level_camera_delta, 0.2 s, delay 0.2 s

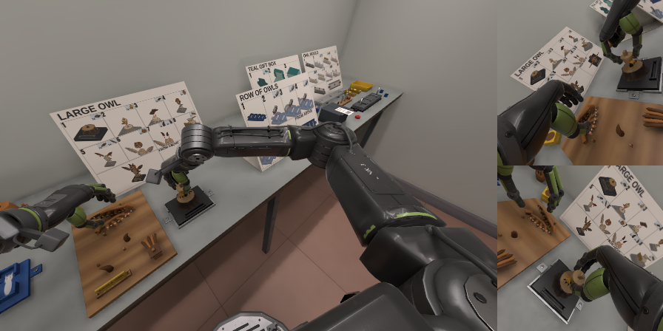R -203 414 353, -1 100 0, -83 -1 56, 25, tips 15 25 124, 24 64 125, 6 66 125, -10 43 56, -22 41 51. L -373 401 261, 2 95 31, -5 31 -95, 45, tips 15 -17 124, 21 -77 125, 4 -78 125, -12 -79 122, -28 -81 109. Base. Camera 504, 0 68 74, 100 0 0

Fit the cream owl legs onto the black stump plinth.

R501503500500500500486t501510498i499494498m500496499r499500500l500500501 L500500499500500500502t499502500i500499500m500500500l500500500 B500500500
